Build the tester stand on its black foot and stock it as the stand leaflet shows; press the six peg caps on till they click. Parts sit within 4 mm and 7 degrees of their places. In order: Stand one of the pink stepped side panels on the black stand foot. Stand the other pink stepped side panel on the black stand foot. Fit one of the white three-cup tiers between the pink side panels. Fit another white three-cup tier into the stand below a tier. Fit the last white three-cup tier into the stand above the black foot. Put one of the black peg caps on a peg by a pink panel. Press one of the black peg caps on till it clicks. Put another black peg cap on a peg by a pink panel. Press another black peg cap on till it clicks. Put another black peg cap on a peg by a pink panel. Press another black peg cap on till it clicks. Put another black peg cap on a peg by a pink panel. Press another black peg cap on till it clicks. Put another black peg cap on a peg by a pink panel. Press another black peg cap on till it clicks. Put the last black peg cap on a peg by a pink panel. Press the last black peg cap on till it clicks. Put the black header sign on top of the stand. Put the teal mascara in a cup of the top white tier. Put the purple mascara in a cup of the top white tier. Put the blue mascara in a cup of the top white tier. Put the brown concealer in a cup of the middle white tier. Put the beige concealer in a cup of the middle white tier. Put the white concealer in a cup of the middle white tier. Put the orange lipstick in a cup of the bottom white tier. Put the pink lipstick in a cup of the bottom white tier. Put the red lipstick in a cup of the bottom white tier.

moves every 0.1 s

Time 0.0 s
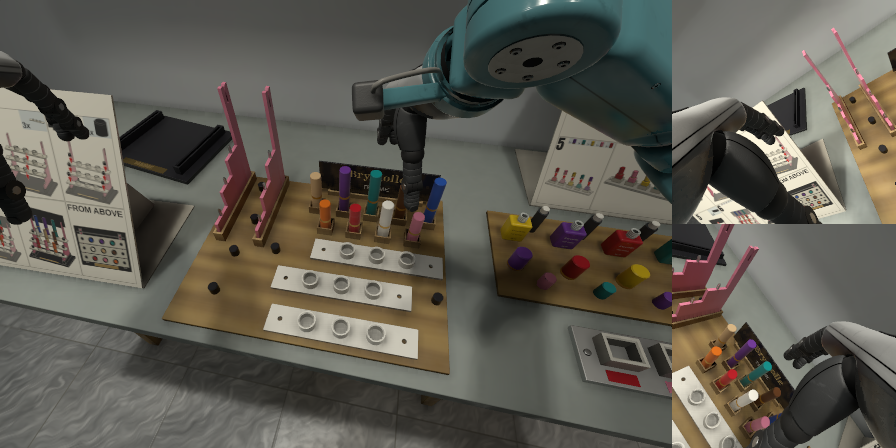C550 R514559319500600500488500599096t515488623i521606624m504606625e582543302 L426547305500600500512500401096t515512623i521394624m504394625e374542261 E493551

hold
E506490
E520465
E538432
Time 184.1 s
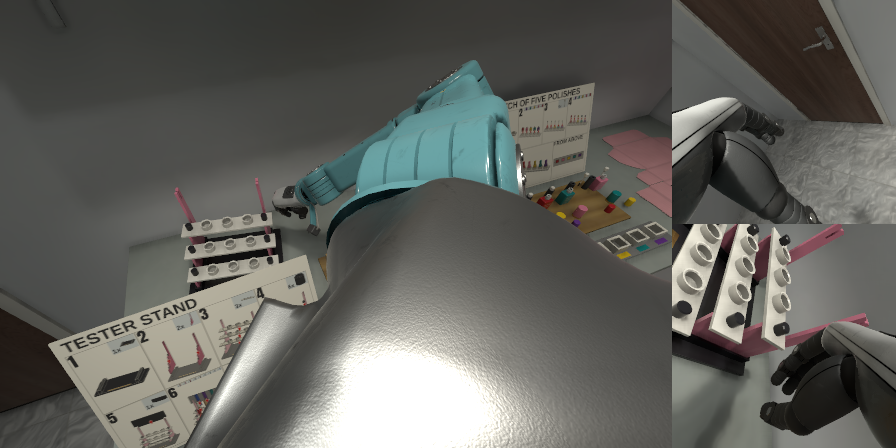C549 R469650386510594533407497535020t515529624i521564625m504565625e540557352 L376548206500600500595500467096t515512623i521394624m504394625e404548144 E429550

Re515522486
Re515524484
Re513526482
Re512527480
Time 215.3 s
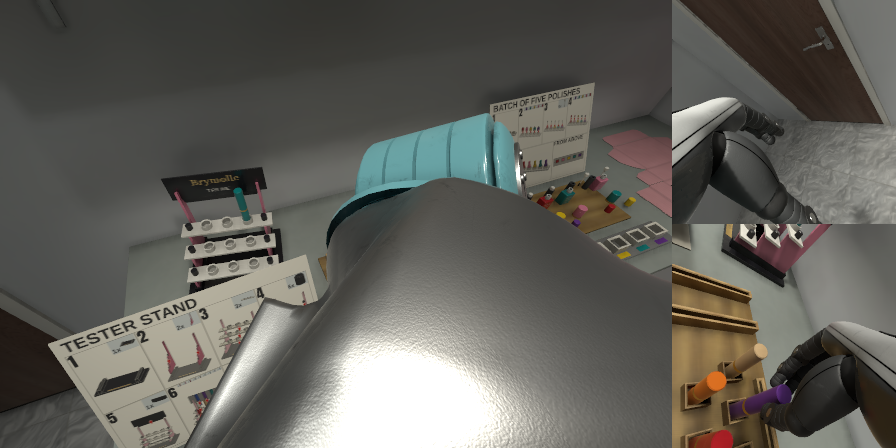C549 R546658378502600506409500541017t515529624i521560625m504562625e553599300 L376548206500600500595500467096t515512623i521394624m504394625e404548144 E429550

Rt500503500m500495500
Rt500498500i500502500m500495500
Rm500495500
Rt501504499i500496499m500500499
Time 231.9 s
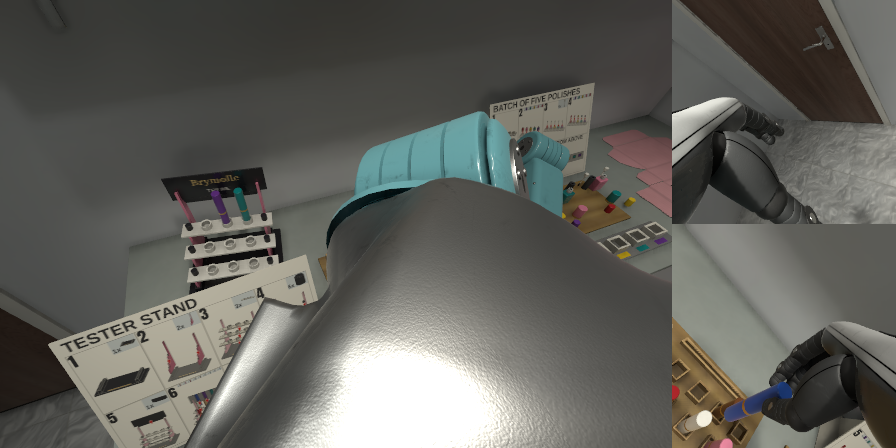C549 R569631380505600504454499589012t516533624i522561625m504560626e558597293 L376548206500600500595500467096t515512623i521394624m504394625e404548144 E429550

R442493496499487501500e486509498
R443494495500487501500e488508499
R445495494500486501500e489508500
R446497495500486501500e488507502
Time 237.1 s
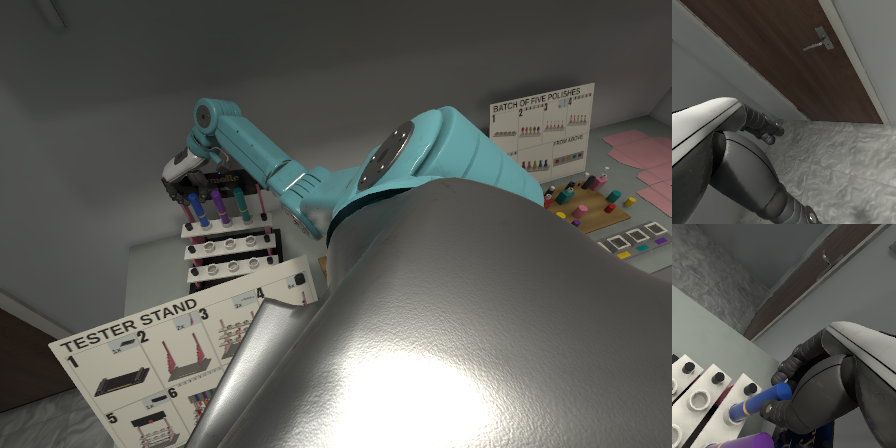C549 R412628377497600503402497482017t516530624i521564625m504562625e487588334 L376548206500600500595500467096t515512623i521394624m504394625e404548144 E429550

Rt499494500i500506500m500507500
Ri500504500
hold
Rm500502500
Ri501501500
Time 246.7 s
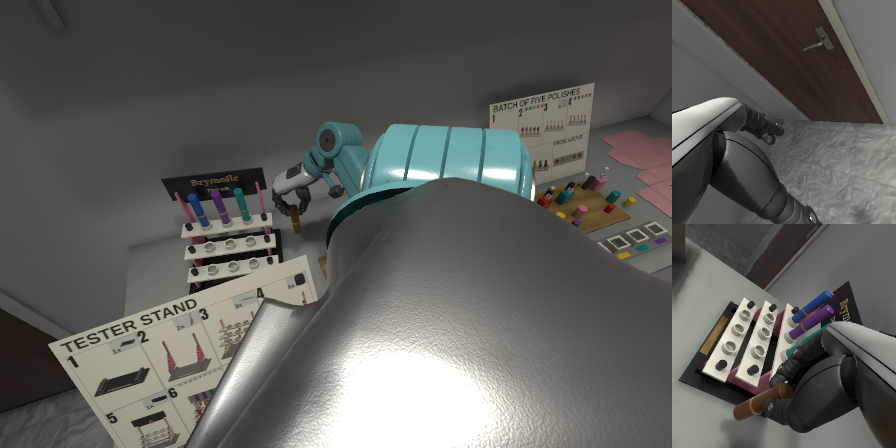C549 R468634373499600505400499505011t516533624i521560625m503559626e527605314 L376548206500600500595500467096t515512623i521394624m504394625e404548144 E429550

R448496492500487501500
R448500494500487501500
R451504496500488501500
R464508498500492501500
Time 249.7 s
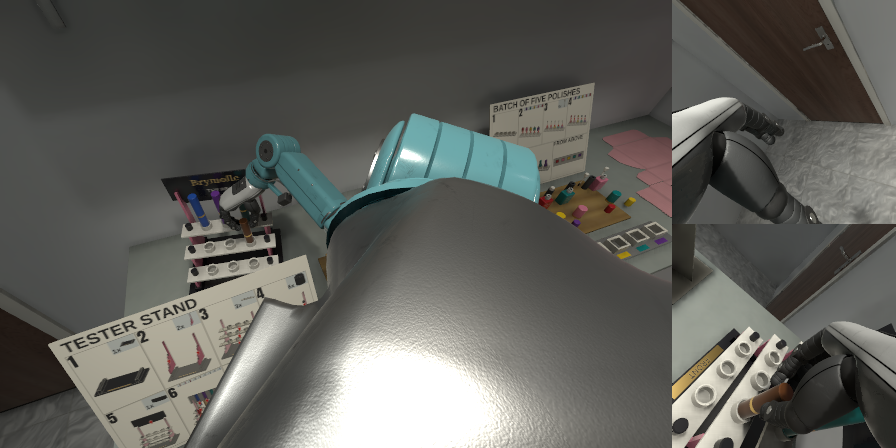C549 R440642370496600504402497482021t515528625i521564625m503564626e509603321 L376548206500600500595500467096t515512623i521394624m504394625e404548144 E429550

Rt500496500i500504500
Rt500499500
R500496500
R500488500
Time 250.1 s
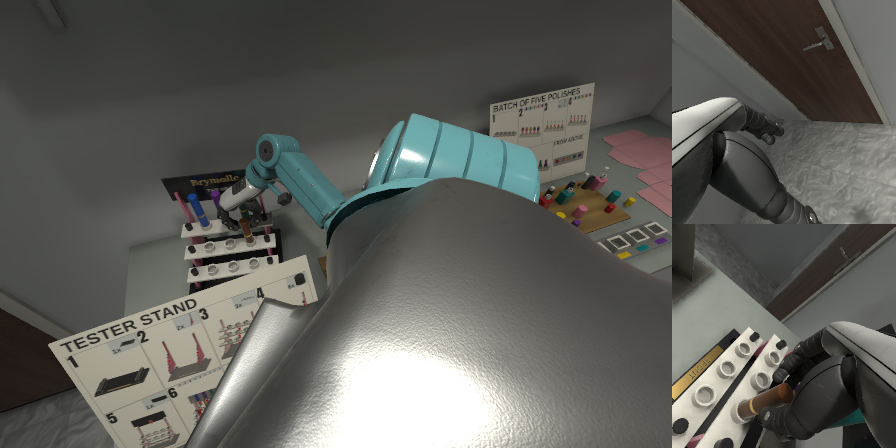C549 R440641370496600504402497482029t515525624i521568625m504569625e510602322 L376548206500600500595500467096t515512623i521394624m504394625e404548144 E429550

R502478500
R506471500500501500500
R516473501500502500500
R529481502500503500500
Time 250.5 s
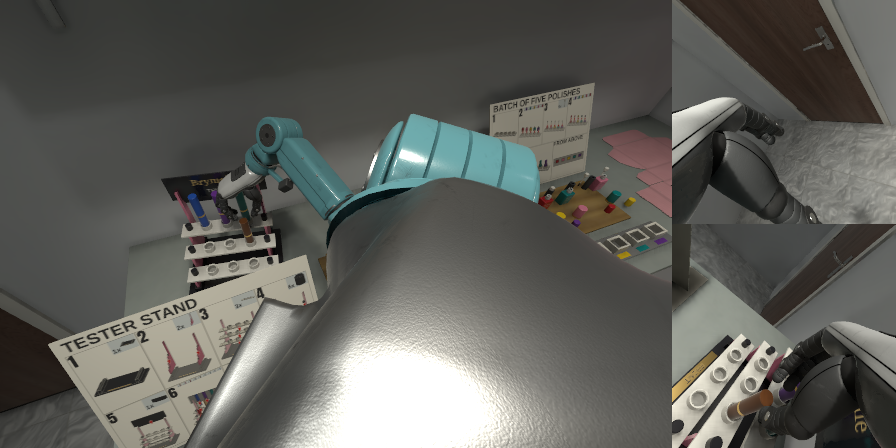C549 R443631370496600505401497483029t515525624i521568625m504569625e512602323 L376548206500600500595500467096t515512623i521394624m504394625e404548144 E429550

R540491502500504499500e525504492
R547500501500505499500e528505486
R550507501500505499500
R552511501500505500500
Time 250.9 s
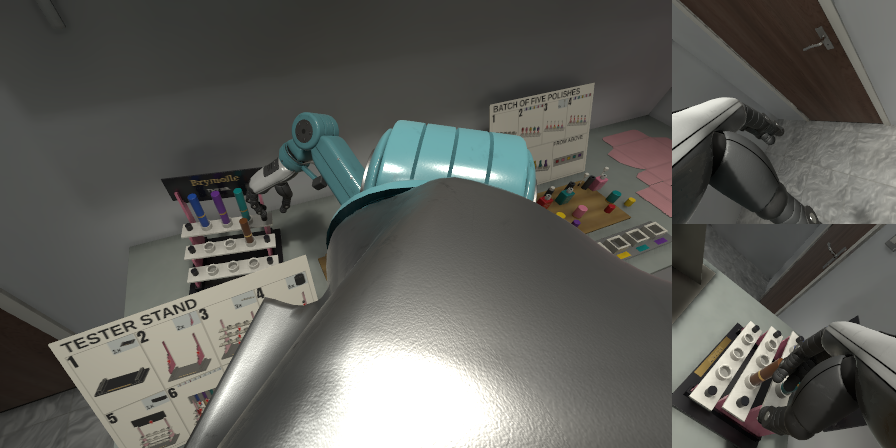C549 R462630370497600505401498490029t515525624i521568625m504569625e524604318 L376548206500600500594500467096t515512623i521394624m504394625e404548144 E429550

R553513502500506499500
R554514503499506499500
R555513502499506499500e526500481
R555512500500506499500e524499480
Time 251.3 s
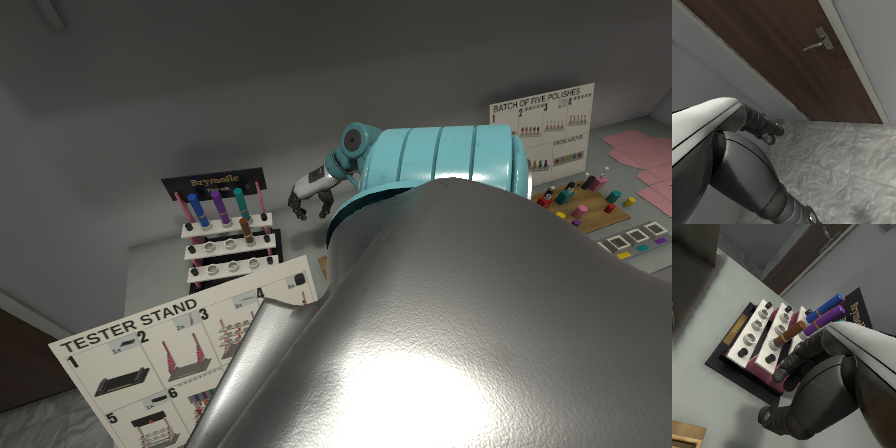C549 R485636371498600505400498498029t515525624i521568625m504569625e537604310 L376548206500600500595500467096t515512623i521394624m504394625e404548144 E429550

R555512501500506499500e523497481
R556513503500506499500e522495485
R556516504500506499500
R555517504500506499500
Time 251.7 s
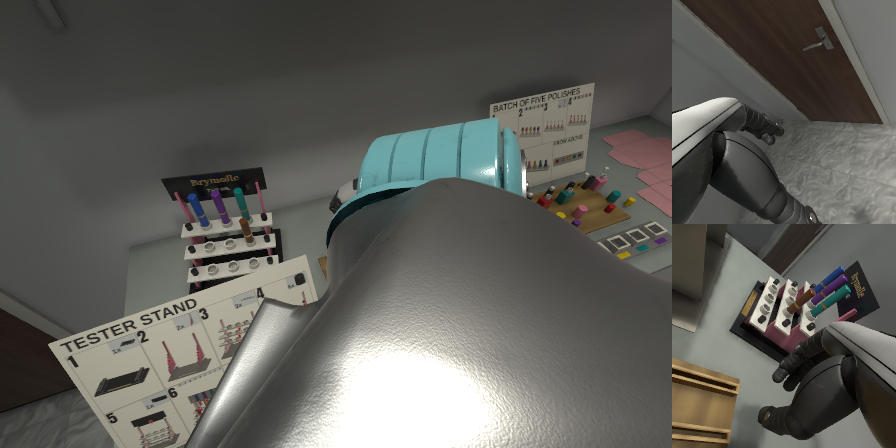C549 R508641372499600505400499507029t515525624i521568625m504569625e546602303 L376548206500600500595500467096t515512623i521394624m504394625e404548144 E429550

R553518503500506499500
R551520502500505499500
R541521502500504499500
R527520502500503499500
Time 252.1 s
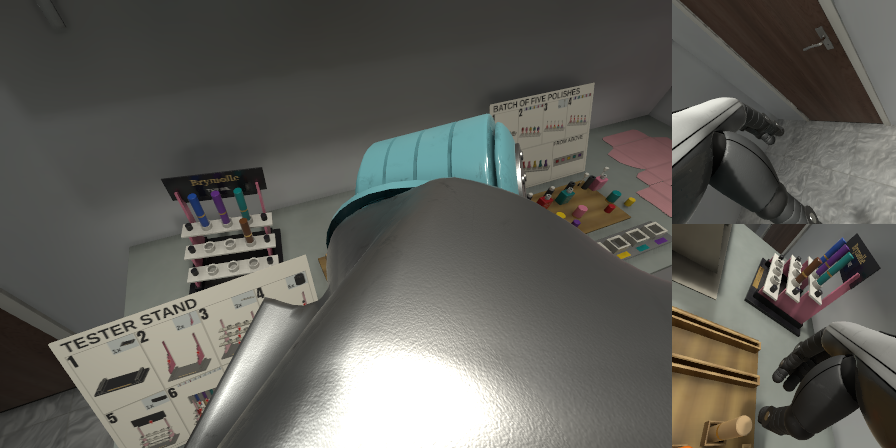C549 R529649373500600505401499514029t515525624i521568625m504569625e552599301 L376548206500600500595500467096t515512623i521394624m504394625e404548144 E429550

R514514501
hold
R500501500
hold
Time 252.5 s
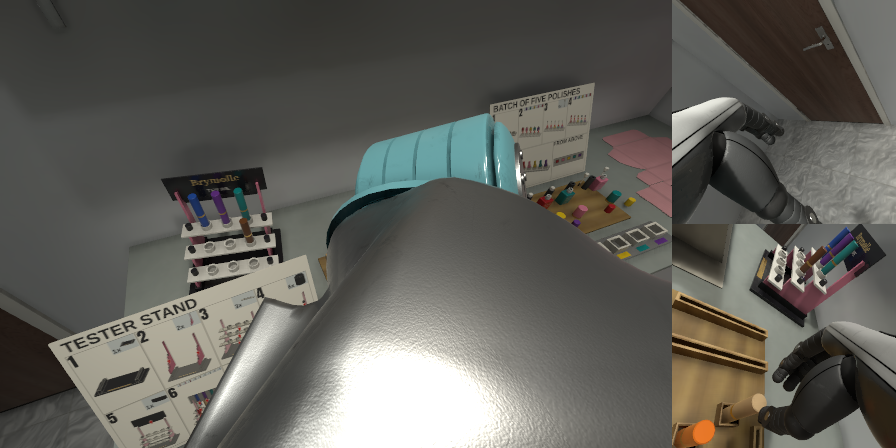C549 R533653373501600505401500516029t515525624i521568625m504569625e553599301 L376548206500600500595500467096t515512623i521394624m504394625e404548144 E429550

hold
R500506500
R501512499
R501518499
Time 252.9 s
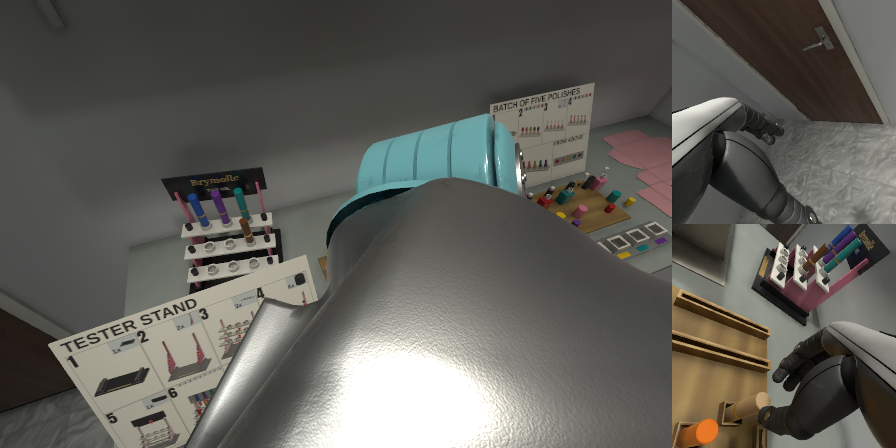C549 R533656373501600505401500516029t515525624i521568625m504569625e552599301 L376548206500600500595500467096t515512623i521394624m504394625e404548144 E429550

R502521499500501500500
R501519499
R500513499
R500506500
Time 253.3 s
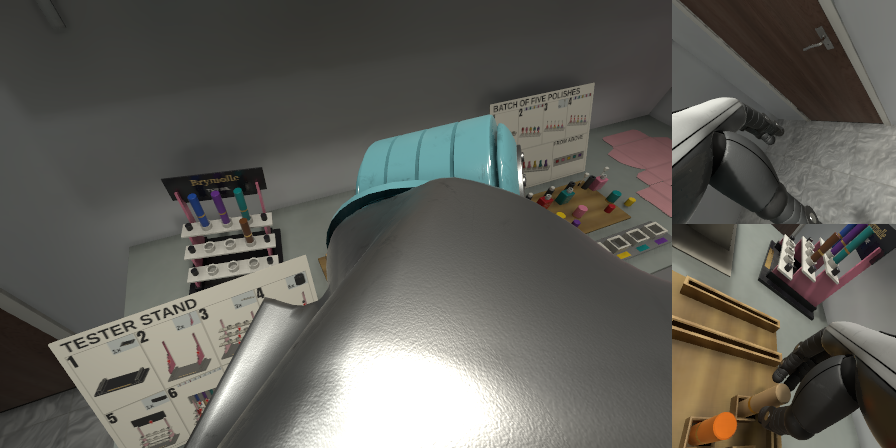C549 R533663373500600505401500517029t515525624i521568625m504569625e550600301 L376548206500600500595500467096t515512623i521394624m504394625e404548144 E429550

hold
R500500500
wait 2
Rt500505500i500495500m500495500
hold
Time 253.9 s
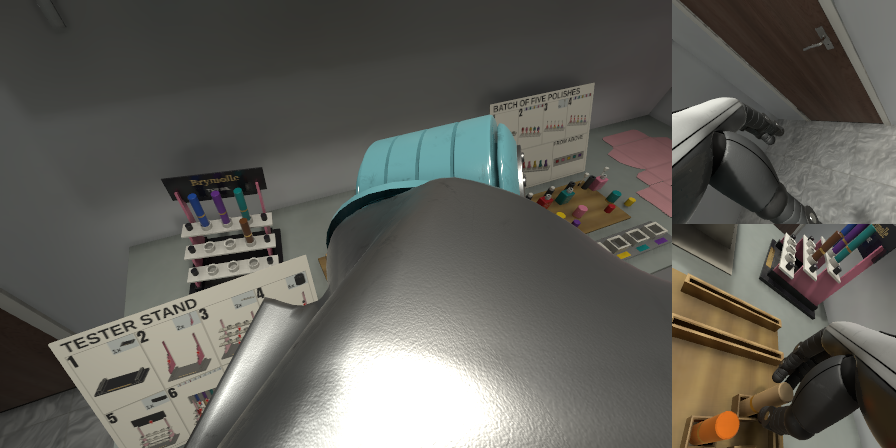C549 R533664373501600505401500517027t515526624i521567626m504568625e550600302 L376548206500600500595500467096t515512623i521394624m504394625e404548144 E429550

Ri500495500m500495500
Rt500504500i500494500m500495500
Ri500495500m500495500
Rt500503500i500494500m500495500
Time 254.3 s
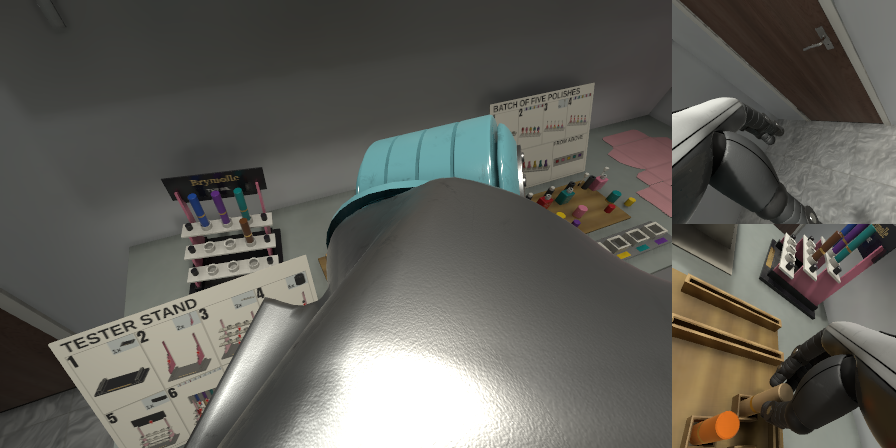C549 R533664373501600505401500517016t515531624i521561626m504562625e550600302 L376548206500600500595500467096t515512623i521394624m504394625e404548144 E429550

Rt500499500i500499500m500495500
Rm500497500
Rt500507498i500495498m500499499
Rt501514496i499491497m500498498
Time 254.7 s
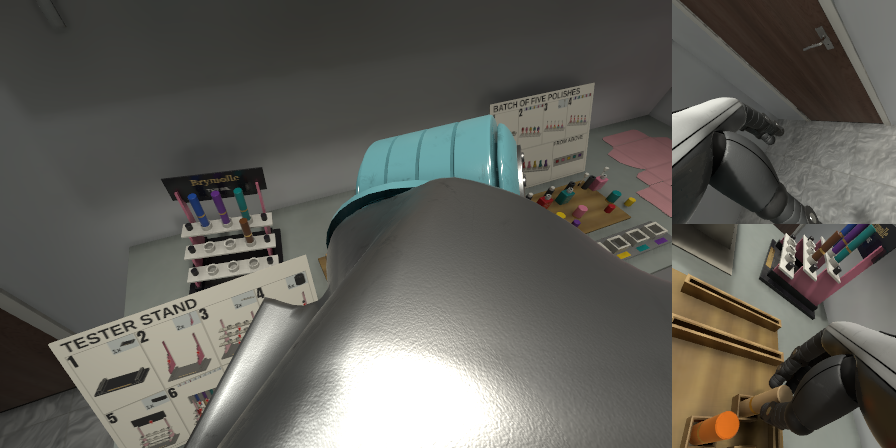C549 R533663373501600505401500517015t515529624i521559626m504559626e550600302 L376548206500600500595500467096t515512623i521394624m504394625e404548144 E429550

hold
hold
R500492501
R499483501i500491497m500497499e501500497
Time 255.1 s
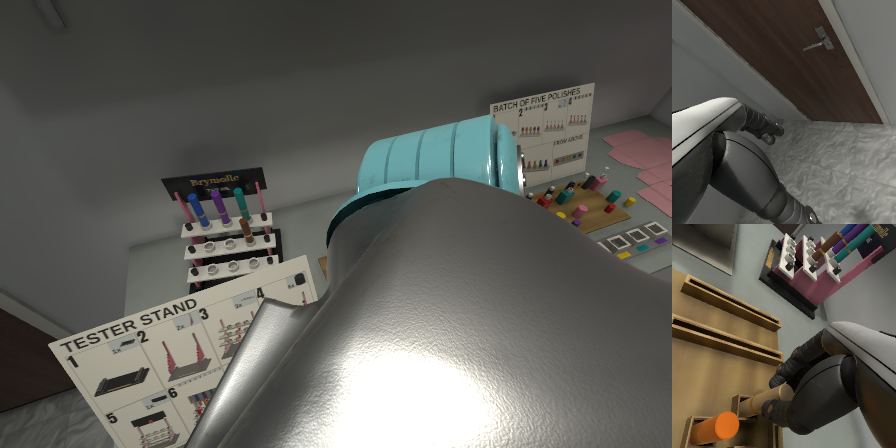C549 R533662373501600505401500517012t515532624i521559626m504559625e551600301 L376548206500600500595500467096t515512623i521394624m504394625e404548144 E429550

R497474500501499500500
R492470498500498500500t501512497
R480473494500495500500m500496498
R467480491500492500500t501513496i499491497
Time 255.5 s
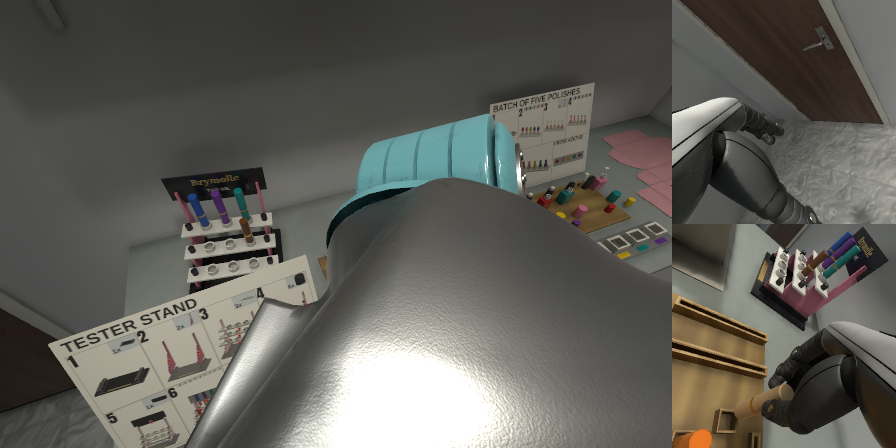C549 R529651372501600506401500513012t515532624i522558625m504559625e552600299 L376548206500600500595500467096t515512623i521394624m504394625e404548144 E429550

R455486488499489501500
R449488487499487501500t501514495i499490496
R446488488500487501500t501514496m501495498
R446486488500487501500i499489496e482507509
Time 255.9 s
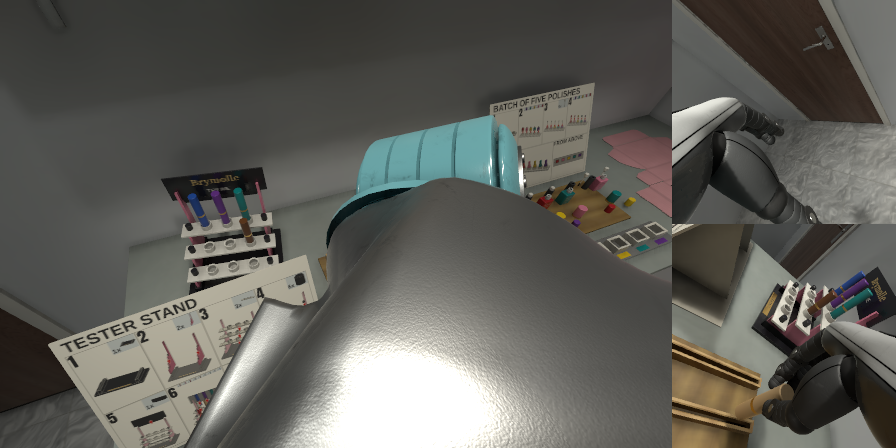C549 R509646367500600505400500496011t515532624i522558625m504559625e548602300 L376548206500600500595500467096t515512623i521394624m504394625e404548144 E429550

R447486488499487501500
R448487488499487500500t502515496
R448488487500487500500
R448487487500487501500
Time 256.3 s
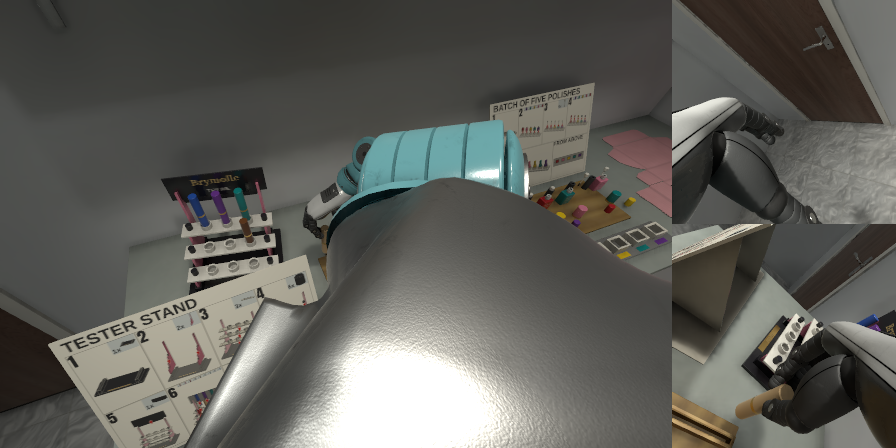C549 R486640362499600505403500477011t515532624i522558625m504559625e540604306 L376548206500600500595500467096t515512623i521394624m504394625e404548144 E429550

R447487487499487501500
R447487487499487501500e469502519
R448487486500487501500
R449487486500487501500
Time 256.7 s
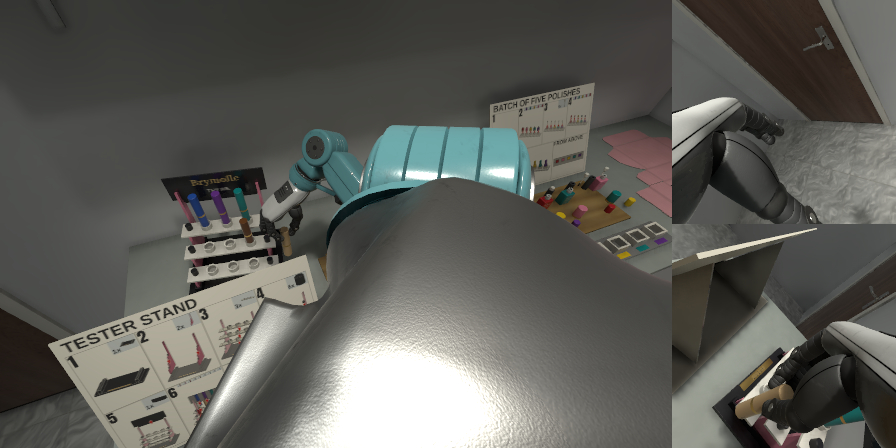C549 R461634355497600504410499457011t515532624i522558625m504559625e525604316 L376548206500600500595500467096t515512623i521394624m504394625e404548144 E429550

R448489490499487501500
R448491496499487501500
R447495504500488501500
R449498512500489501500e451484522
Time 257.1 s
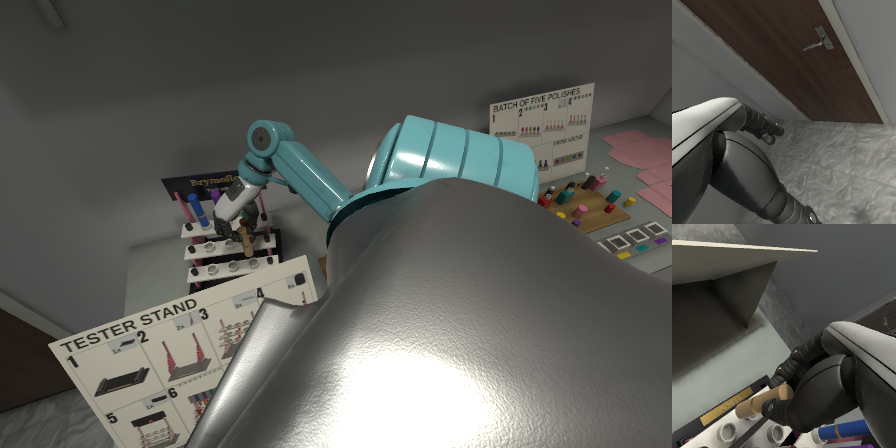C549 R442631354496600503418498443011t515532624i522558625m504559625e511601324 L376548206500600500595500467096t515512623i521394624m504394625e404548144 E429550

R458504523500492501500
R470510530500495501500
R483512529500497500500
R491511521
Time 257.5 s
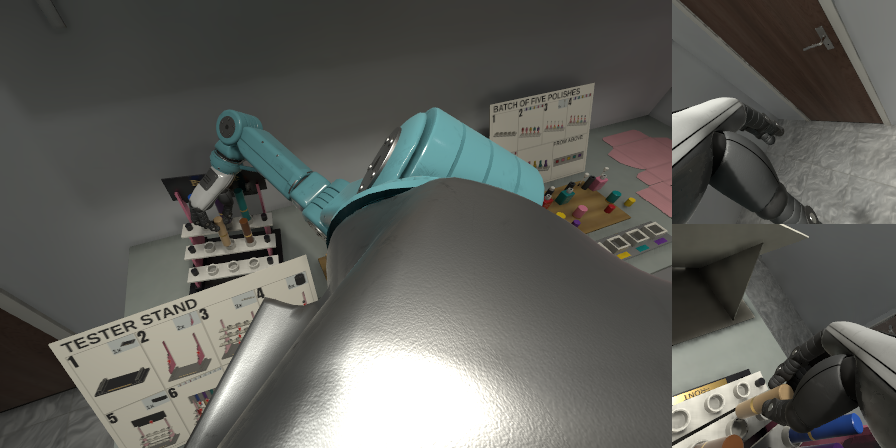C549 R428634365496600501424498435011t515532624i522558625m504559625e495592333 L376548206500600500595500467096t515512623i521394624m504394625e404548144 E429550

R496507511501500501500
hold
hold
hold
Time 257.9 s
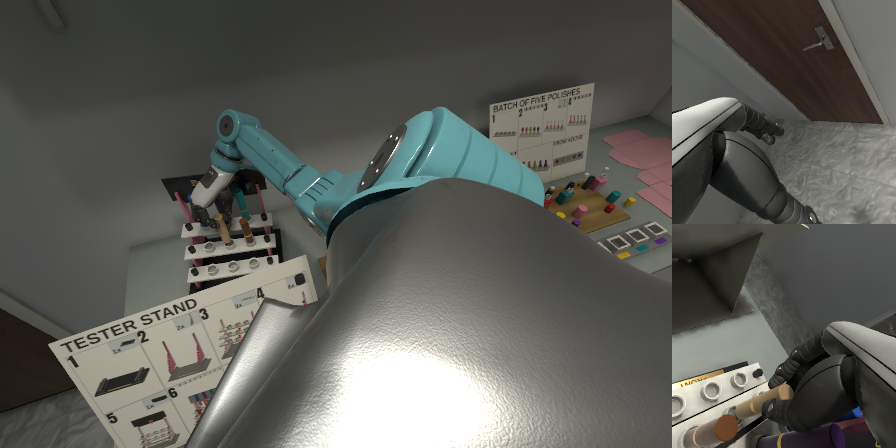C549 R427636367495600502424498435011t515532624i522558625m504559625e493590334 L376548206500600500595500467096t515512623i521394624m504394625e404548144 E429550

hold
R500503500501500499500
R500506500501500498500
R500506500501500498500
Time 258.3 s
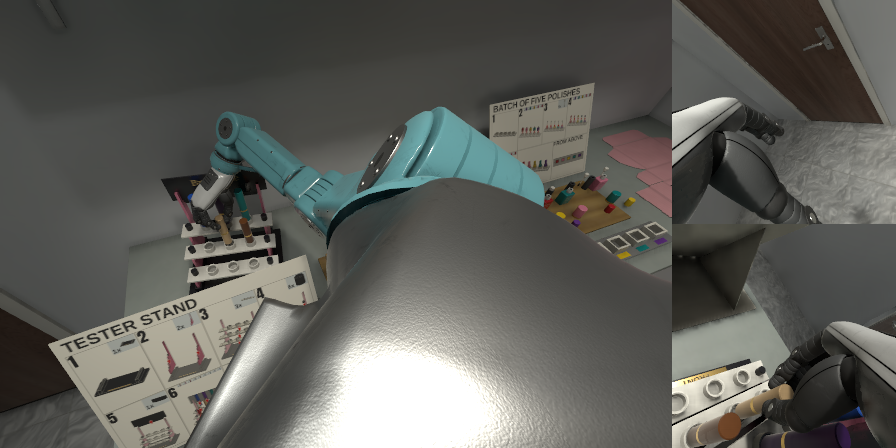C549 R427638368497600503424500435011t515532624i522558625m504559625e493590334 L376548206500600500595500467096t515512623i521394624m504394625e404548144 E429550

R500504500
R500504500
R500506500
R500508500
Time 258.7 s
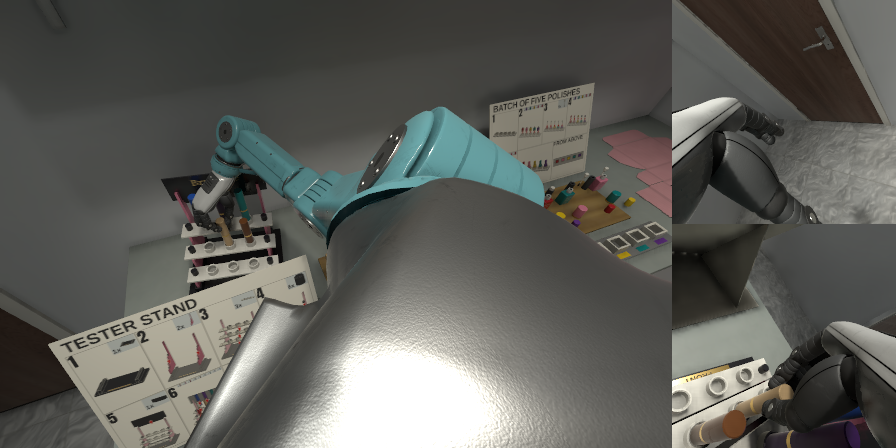C549 R427640368498600503424500435011t515532624i522558625m504559625e493590334 L376548206500600500595500467096t515512623i521394624m504394625e404548144 E429550

R501509500
R500507500
R500505500
hold
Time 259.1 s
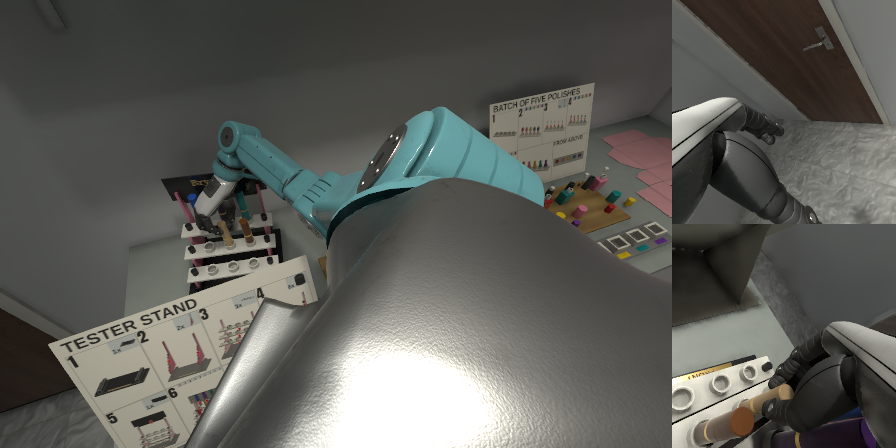C549 R427642368497600503424500435011t515532624i522558625m504559625e492591334 L376548206500600500595500467096t515512623i521394624m504394625e404548144 E429550

hold
Rt502511496i499493497m500496498
Rt501504499i500497499m500499499
Rt500499500i500501500m500501500
Rt500499500i500501500
Rt500498500i500502500m500502500
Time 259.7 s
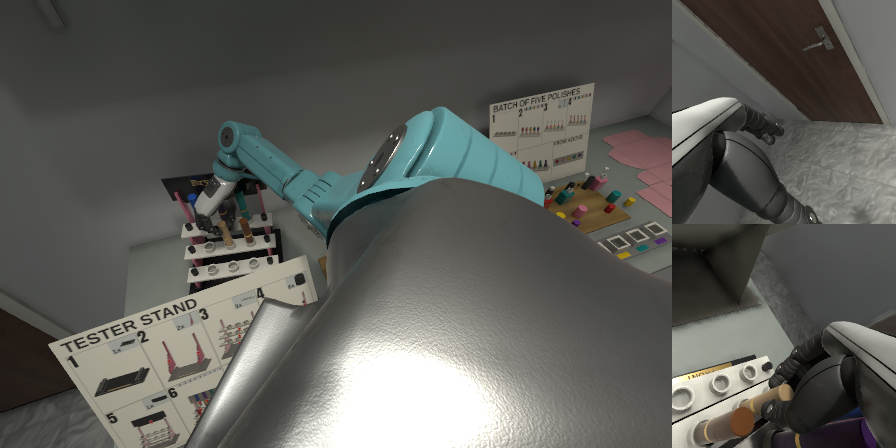C549 R427643368498600504424500435015t515530624i522559625m504561625e492591334 L376548206500600500595500467096t515512623i521394624m504394625e404548144 E429550

Rt500498500i500502500m500503500
Rt500495500i500508500m500506500
Rt500494500i500509500m500507500
Rt500496500
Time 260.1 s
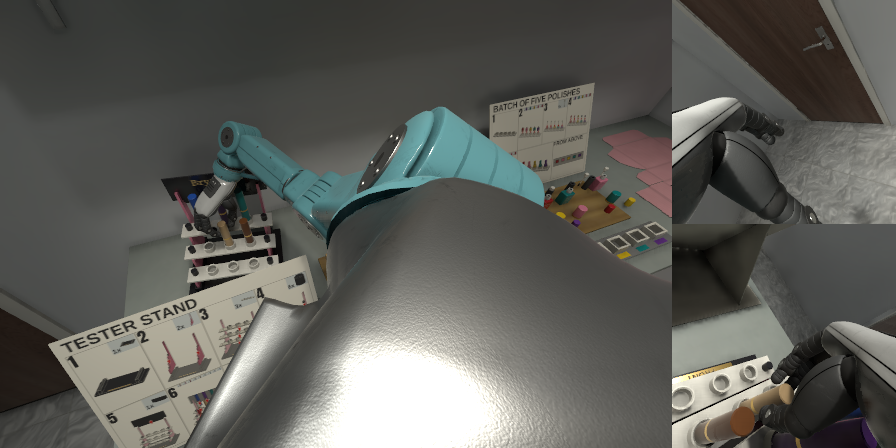C549 R427643368498600504424500435027t515525624i522567625m504567625e492591333 L376548206500600500595500467096t515512623i521394624m504394625e404548144 E429550

Ri499503500
R500499500
R499492500
R499484499
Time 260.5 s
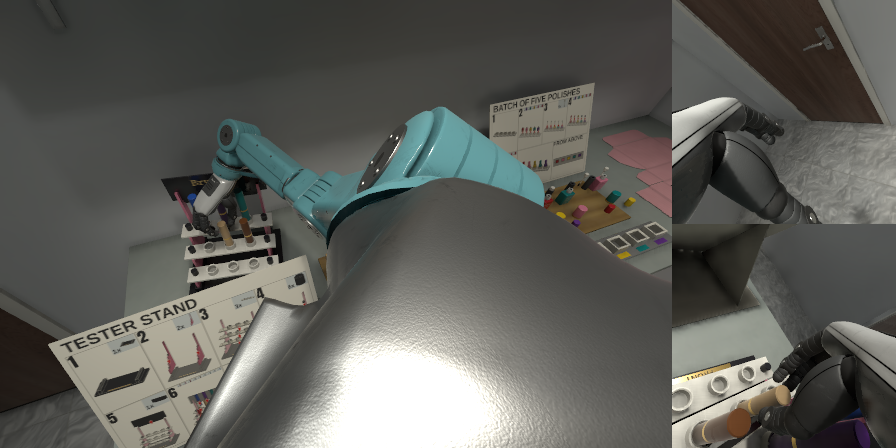C549 R427640368497600504424500435029t515524624i521569625m504569625e493591334 L376548206500600500595500467096t515512623i521394624m504394625e404548144 E429550

R506478500500501500500
R517477501500503500500
R533484502500506500500
R546494503501508500500
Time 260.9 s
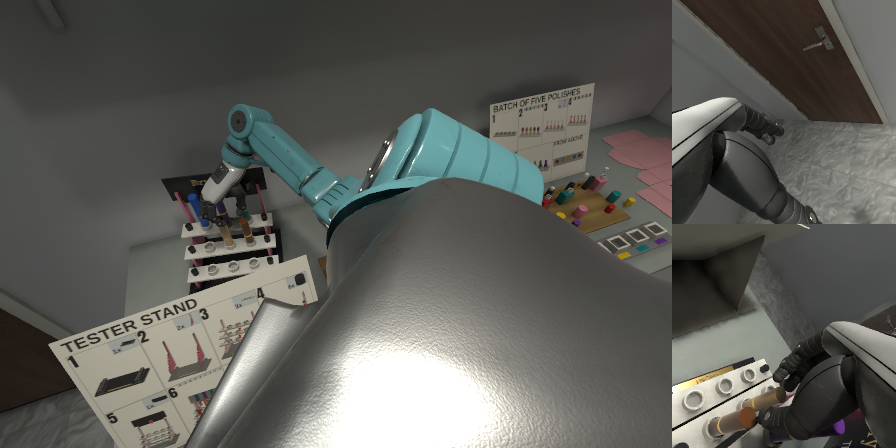C549 R437633368498600505420501440029t515524624i521569625m504569625e501593333 L376548206500600500594500467096t515512623i521394624m504394625e404548144 E429550

R554501504501509500500e545516488
R557504505501509500500
R557505504501510500500
R557504503501510500500
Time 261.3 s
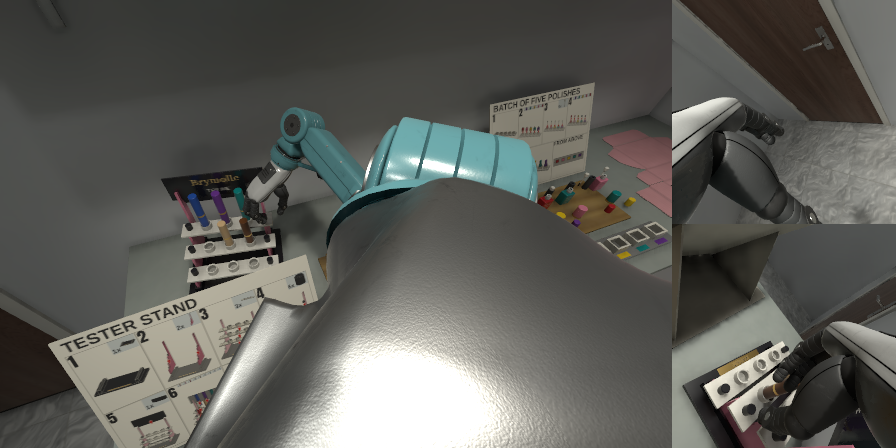C549 R460634370498600507412501452029t515524624i521569625m504569625e520599327 L376548206500600500594500467096t515512623i521394624m504394625e404548144 E429550

R557503503501510500500
R556502502501509500500e534504479
R555503502501509500500
R555504502501510500500
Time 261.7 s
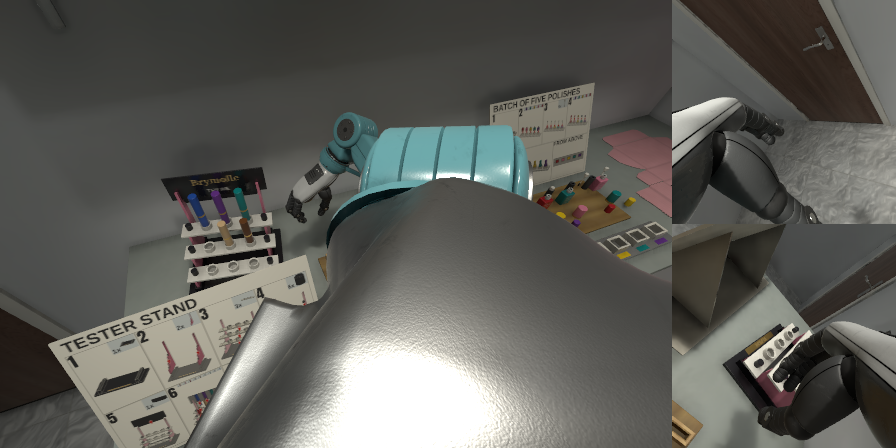C549 R487635371498600509406501467029t515524624i521569625m504569625e539601316 L376548206500600500595500467096t515512623i521394624m504394625e404548144 E429550

R556503503501510500500
R558502502501510500500
R558503502501510500500
R556504501501510500500e520497481
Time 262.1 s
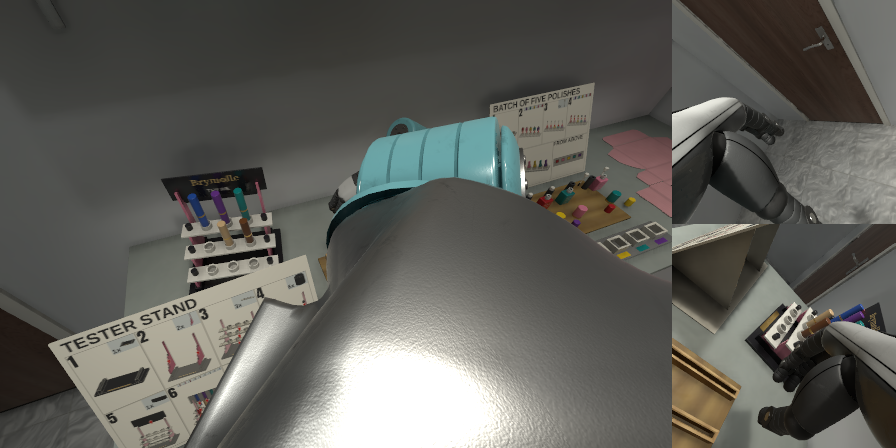C549 R508636372498599511402501479029t515524624i521569625m504569625e548599309 L376548206500600500595500467096t515512623i521394624m504394625e404548144 E429550

R554505500501510500500e516497482
R553506499501510500500
R554505501501510499500
R556504502501510499500
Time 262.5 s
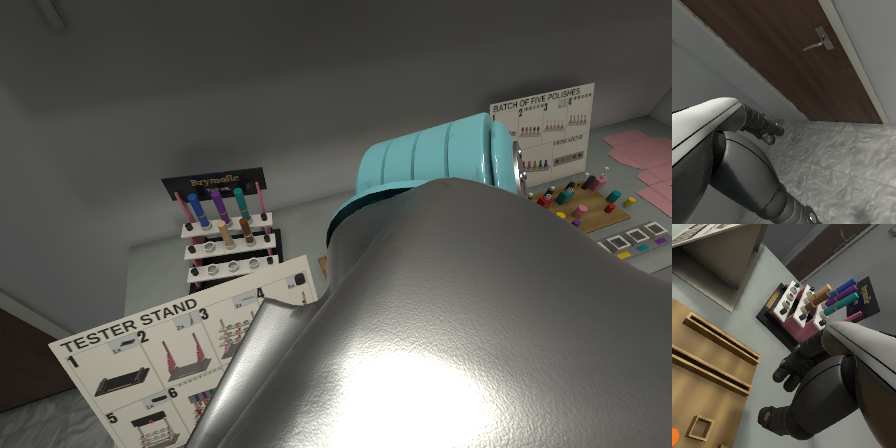C549 R531638372500599513400501494029t515524624i521569625m504569625e555597302 L376548206500600500595500467096t515512623i521394624m504394625e404548144 E429550

R557504503501510500500
R557505503501510500500
R555507503501509500500
R552511502501509500500
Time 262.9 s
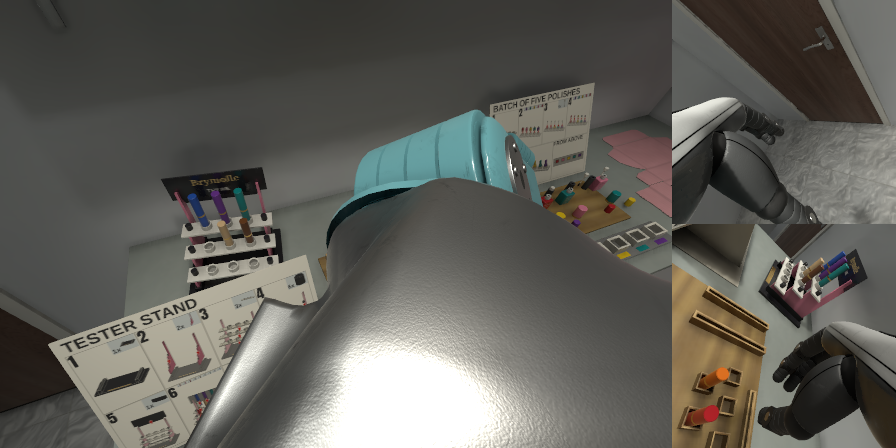C549 R558641373500599514400499509029t515524624i521569625m504569625e562592301 L376548206500600500594500467096t515512623i521394624m504394625e404548144 E429550

R546521501502508500500
R538529501502507499500
R524528501
R510522501500502499500
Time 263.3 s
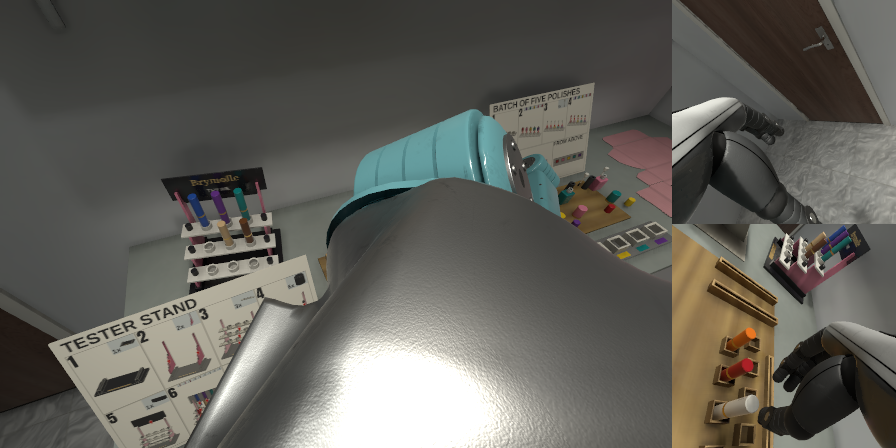C549 R569651373501599515401499516029t515524624i521569625m504569625e563590303 L376548206500600500595500467096t515512623i521394624m504394625e404548144 E429550

R502513500
hold
hold
R500500500
hold
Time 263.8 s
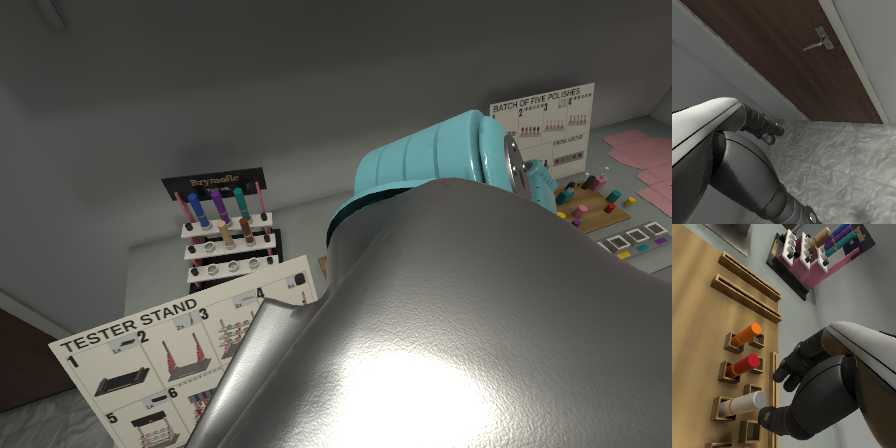C549 R569653373502599515401500516029t515524624i521569625m504569625e563590304 L376548206500600500595500467096t515512623i521394624m504394625e404548144 E429550

R499503501
R498508501
R498514501
R498519501
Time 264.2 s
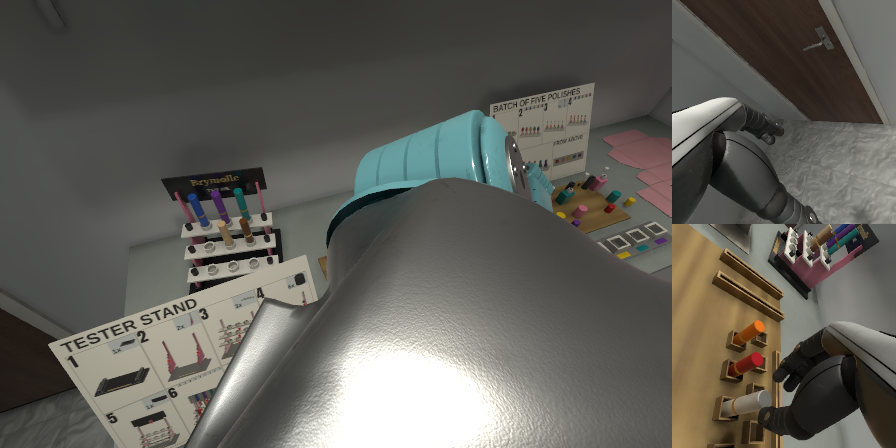C549 R569656373502599515401500516029t515524624i521569625m504569625e562591306 L376548206500600500595500467096t515512623i521394624m504394625e404548144 E429550

R498519501
R499515501500500499500
R499510501
hold
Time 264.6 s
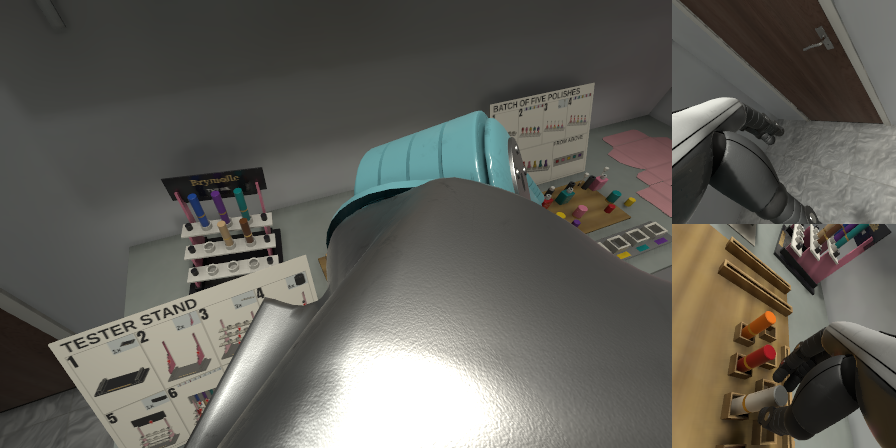C549 R568663374503599515401500516029t515524624i521569625m504569625e560591309 L376548206500600500595500467096t515512623i521394624m504394625e404548144 E429550

hold
hold
R503500498t500506500i500495500m500496500
R505499498
